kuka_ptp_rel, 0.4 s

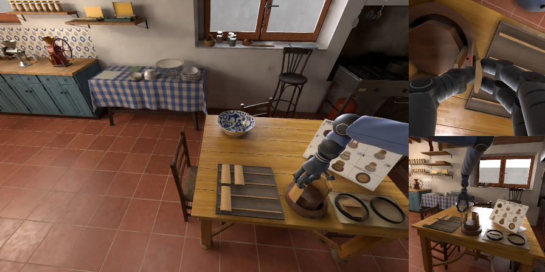R joints 88 44 -107 98 -70 0 22, 753 -269 1003, -4 7 -100, -52 85 8, 2, tips 0 -12 175, 15 13 178, -15 13 178. Torso joints 915. Base. Camera 137 22 1739, 70 27 -66, 35 -94 -1

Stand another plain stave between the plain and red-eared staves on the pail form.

PTP_REL {A1 -2.14, A2 -1.81, A3 3.63, A4 -4.33, A5 -0.63, A6 -0.97, A7 20.10}
GRIP(0.0)
